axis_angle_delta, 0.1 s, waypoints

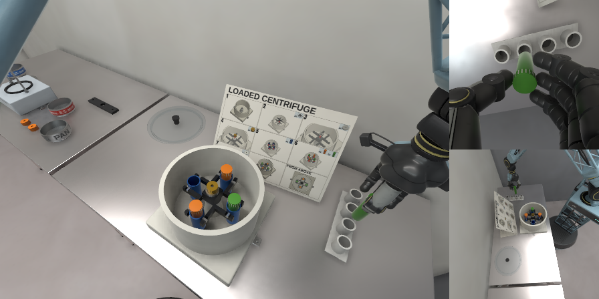R 289 -682 197, 0 0 -100, 51 -86 0, 29, tips 0 -26 176, 30 20 178, 0 26 179, -30 20 177. Camera 111 -277 640, 66 -13 -74, -18 -98 1

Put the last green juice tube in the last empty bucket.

position: 0.0 0.0 -0.1; rotation: 0.35 0.04 0.94 1.0; gripper: 1.3; thumb: 0.0 0.7 -0.2; index: 0.0 -0.1 0.0; middle: 0.0 -1.0 -0.2; ring: 0.0 -0.1 0.0
